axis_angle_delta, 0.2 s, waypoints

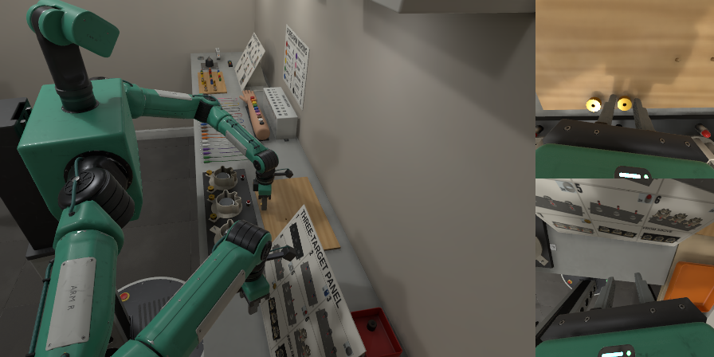R 339 -425 198, 0 0 -100, 15 -99 0, 36. L 557 61 12, 0 0 -100, -34 -94 0, 32. Base. Camera 215 -825 900, 29 73 -62, 94 -34 3

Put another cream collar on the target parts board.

right position: 0.0 0.0 0.0; rotation: 0.82 0.12 0.56 0.1
left position: 0.0 0.0 0.0; rotation: -0.11 -0.29 -0.95 0.4
base: 0.1 0.0 0.0
